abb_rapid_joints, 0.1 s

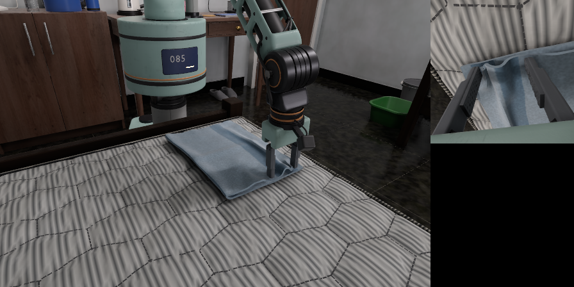R joints 6 82 5 50 2 48 -3, 743 -24 568, 1 11 -99, -7 -99 -11, 55. Torso joints 29. Camera 1078 -413 914, -74 46 -50, 52 86 2
MoveAbsJ [6.0,81.5,4.7,50.3,2.4,48.2,-2.7], vmax, fine, tool0;
g_MoveTo 55.1;
Set_torso [29.4];

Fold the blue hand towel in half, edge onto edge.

MoveAbsJ [6.5,81.8,5.2,50.0,2.6,48.4,-3.4], vmax, fine, tool0;
g_MoveTo 56.0;
